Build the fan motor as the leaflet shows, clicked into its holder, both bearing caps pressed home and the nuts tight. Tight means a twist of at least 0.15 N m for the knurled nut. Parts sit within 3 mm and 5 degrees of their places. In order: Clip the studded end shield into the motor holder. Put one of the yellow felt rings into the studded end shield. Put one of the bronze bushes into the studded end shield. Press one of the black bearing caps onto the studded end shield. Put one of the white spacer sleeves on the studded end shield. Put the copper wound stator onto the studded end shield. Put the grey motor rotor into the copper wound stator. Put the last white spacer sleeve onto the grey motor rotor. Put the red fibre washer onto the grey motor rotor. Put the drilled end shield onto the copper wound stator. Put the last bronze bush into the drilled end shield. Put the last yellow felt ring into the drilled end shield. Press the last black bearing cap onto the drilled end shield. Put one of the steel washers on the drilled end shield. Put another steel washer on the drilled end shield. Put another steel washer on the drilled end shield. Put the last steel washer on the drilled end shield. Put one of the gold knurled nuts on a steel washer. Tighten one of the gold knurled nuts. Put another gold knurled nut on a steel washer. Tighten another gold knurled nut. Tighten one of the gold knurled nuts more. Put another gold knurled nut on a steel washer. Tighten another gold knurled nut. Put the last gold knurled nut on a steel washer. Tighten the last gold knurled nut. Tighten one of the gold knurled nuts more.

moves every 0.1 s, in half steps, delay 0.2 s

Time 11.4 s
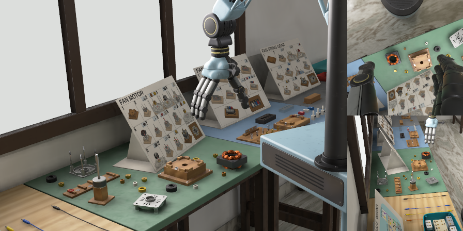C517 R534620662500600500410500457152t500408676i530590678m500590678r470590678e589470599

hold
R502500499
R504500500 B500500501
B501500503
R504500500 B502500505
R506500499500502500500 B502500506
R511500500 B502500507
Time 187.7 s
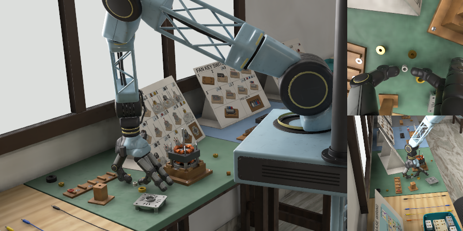C517 R458680651500600500590500457023t500476658i530619662m500522660r470624657e472518583

Rt500503500m500496500
Rt500503500m500495501
Rt500503500m500495501
Rt500504500m500495500
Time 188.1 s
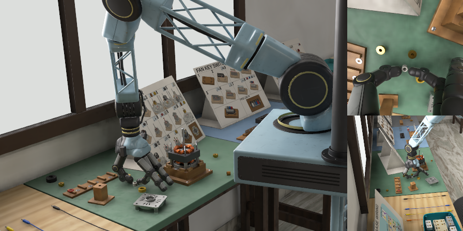C517 R458680651500600500590500457012t500481658i530619662m500516660r470624657e472518583

Rt500504500m500494500
Rt500500499m500498499
Rt500502497i500503497m500495496r500495504
Ri500499501m500495496r500493506
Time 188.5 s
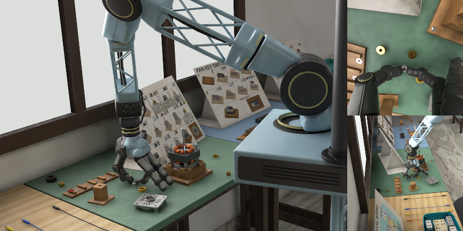C517 R458679651500600500590500457007t500483659i530619662m500513661r470624657e472518583

Rt500504498i500496503m500494497r500492506
Ri500496503r500492506
Ri500496503r500492506
Ri500495503r500492505
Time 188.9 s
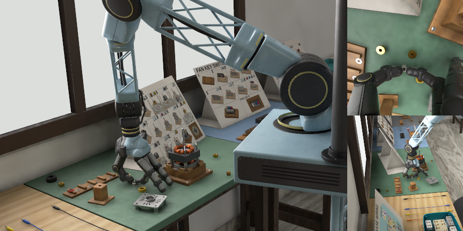C517 R458680651500600500590500457007t500482658i530615665m500512660r470617663e472518583

Rr500492505
Ri500497502r500492505
Ri500494503r500493504
Rr500493504
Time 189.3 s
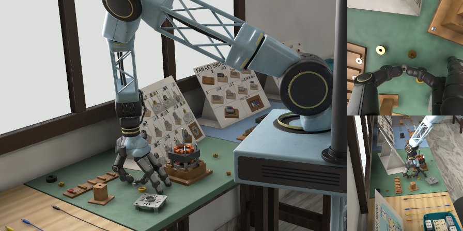C517 R458680651500600500590500457007t500482658i530610669m500512660r470608669e472518583

hold
Ri500494503
hold
hold
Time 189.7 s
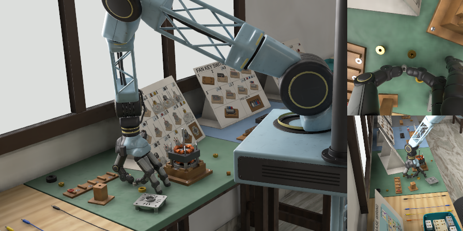C517 R458679651501600500590499457007t500482658i530604671m500512660r470604671e472518582

R498498501
R498492501
R500486500
R500480500
R500474500
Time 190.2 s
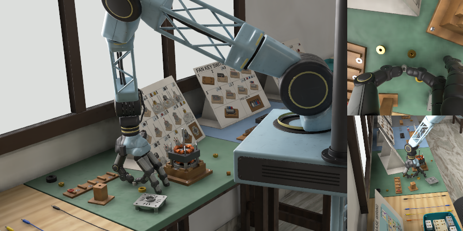C517 R458678651500600500591500457007t500482658i530601673m500512660r470601673e472517582

R500470500
R501464502e508480483
R503458501e511476480
R505440502e518466476
